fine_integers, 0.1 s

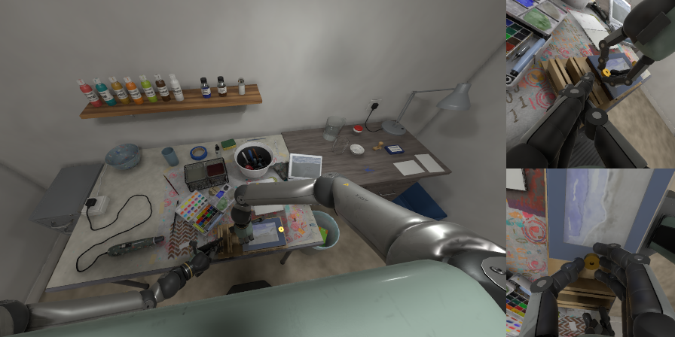R 403 -8 47, 0 0 -100, -97 -25 0, 19, tips 0 -18 145, 23 12 145, 0 19 147, -23 12 145. L 360 101 75, 56 -69 -46, -54 -72 43, 0, tips 0 -22 143, 23 -3 154, 0 -32 158, -23 -9 156. Base. Head -9 52. Camera 128 -10 888, 61 -9 -78, -15 -99 0
40255,-763,4698,-24856,19160,42,1919,0,-1752,14481,2303,1232,14533,0,1936,14719,-2303,1153,14521,35989,10065,7541,21866,-4268,10394,0,0,-2188,14250,2303,-315,15444,0,-3245,15766,-2303,-862,15573,0,0,0,-1507,8991

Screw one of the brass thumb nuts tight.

40253,-590,4737,-20781,23534,33,396,0,-1101,14281,2303,1281,14530,0,942,14419,-2303,1211,14541,35932,10159,7089,21945,-4306,10346,0,0,-3687,13209,2303,-945,15577,0,-1461,15623,-2203,-2675,15766,-7,-2,-1,-1530,8986
